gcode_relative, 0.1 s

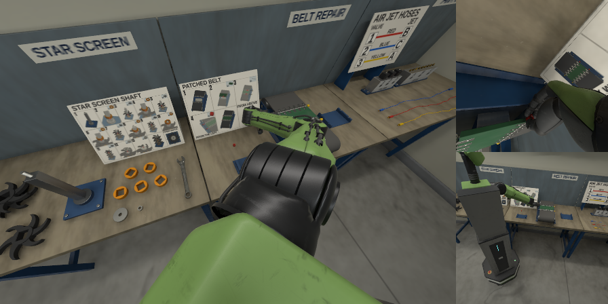R 237 -738 110, -57 -82 -3, 54 -34 -76, 3, tips 14 37 123, 24 53 125, 7 58 124, -10 43 56. Base. Head -56 56. Camera 90 -59 697, 31 -46 -83, -83 -56 0

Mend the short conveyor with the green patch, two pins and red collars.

G91 G1 X0.0 Y0.0 Z0.0 A0.0 B0.0 C0.0 S0.0
M100 (thumb) 1.0 2.0 -1.0
M100 (middle) 0.0 -1.1 -1.1
